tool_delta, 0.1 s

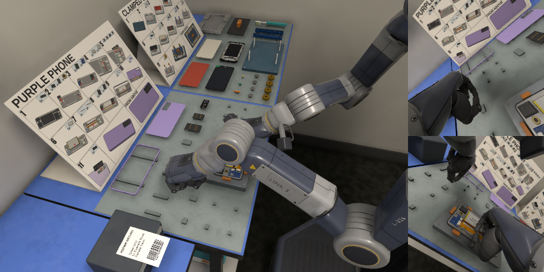R 86 612 530, -6 100 2, -96 -7 26, 0, tips 18 36 106, 19 54 108, 7 44 68, -10 41 61, -21 40 55. L -59 601 427, 0 100 0, 95 0 -31, 0, tips 18 -40 106, 19 -51 107, 7 -44 64, -10 -43 57, -22 -41 52. Base. Camera 636, -2 71 71, 100 3 0

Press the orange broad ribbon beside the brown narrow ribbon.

R500501501500500501501t501502500i500499499m500500500r500500501l500500500 L500500500t500496498i501503498m500500500r500500500l501501501 B500500500
